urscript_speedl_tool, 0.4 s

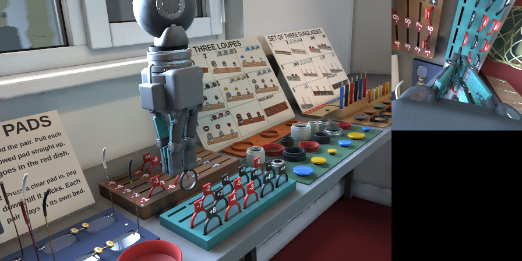R -42 204 504, 0 100 0, 70 0 -71, 3. Camera 294, -2 30 96, 100 8 0

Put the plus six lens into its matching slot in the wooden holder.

speedl(in_tool([0.188, -0.086, -0.038, 0.00, 0.00, 0.00]), a=5)
rq_move(255)
